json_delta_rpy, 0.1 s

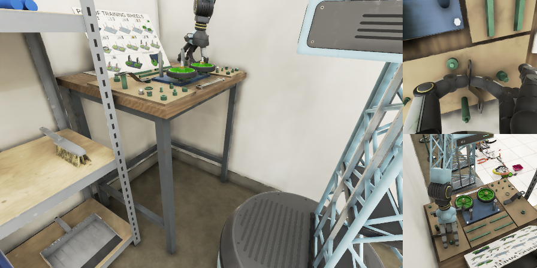R 713 -395 827, 15 -4 -99, 95 -28 16, 0, tips 0 -14 157, 30 110 168, 0 9 160, -30 112 167. Base. Camera 149 586 1012, 40 -78 -49, -88 -48 3

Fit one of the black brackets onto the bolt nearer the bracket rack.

{"arm": {"position": {"x": 2.0, "y": 1.6, "z": -0.1}, "index": {"index_x": 0.0, "index_y": -2.1, "index_z": 1.1}}}
